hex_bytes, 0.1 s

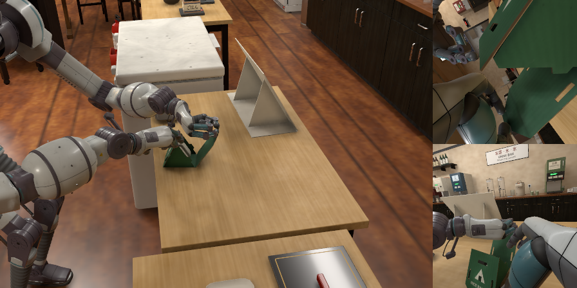R -196 791 1292, 6 74 67, 96 -22 16, 68, tips 21 -2 153, 21 118 154, 9 54 93. L -9 777 1376, 99 13 -8, 8 0 100, 8, tips 24 -37 133, 26 -76 135, 9 -55 81. Base. Camera 1674, -1 52 85, 100 3 0

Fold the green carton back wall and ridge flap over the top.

7D57E97C57F783F8D06F68008008008008008008008008007AB7FC74F806718805FFF800800800800800800800800800800800800
